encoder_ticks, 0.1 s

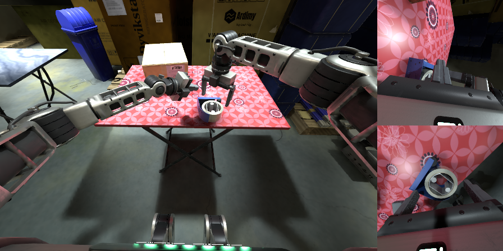R joints 86 13 -88 53 -93 89 -102, 578 -103 99, 0 0 -100, -63 -78 0, 110. L joints 64 24 -74 76 68 -22 73, 633 -18 113, 60 -69 -41, 6 -47 88, 0. Torso joints 330. Camera 118 2 449, 65 1 -76, 2 -100 0
3031,2199,1046,2648,986,3059,890,110,2776,2326,1202,2909,2816,1795,2883,0,330

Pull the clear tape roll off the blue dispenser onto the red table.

3027,2197,1045,2645,985,3057,892,110,2775,2322,1201,2902,2817,1798,2880,0,330
